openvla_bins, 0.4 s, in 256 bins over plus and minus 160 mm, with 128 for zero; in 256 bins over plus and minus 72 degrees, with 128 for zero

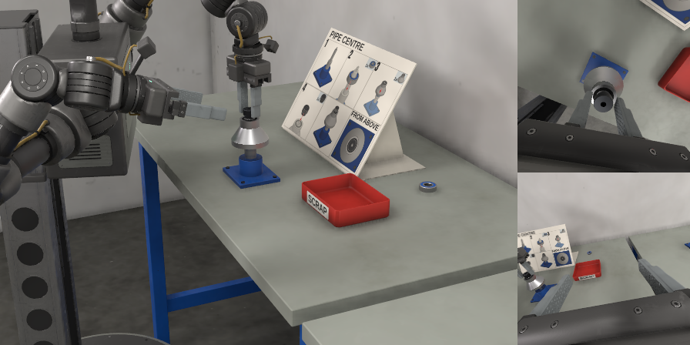R -90 -116 1422, 89 11 44, 39 30 -87, 110. L -21 -145 1896, 2 92 38, 59 30 -75, 37. Base. Camera 754, -2 -92 -38

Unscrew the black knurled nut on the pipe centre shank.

128 128 128 128 128 128 255 128 128 129 128 128 128 45 128 128 128
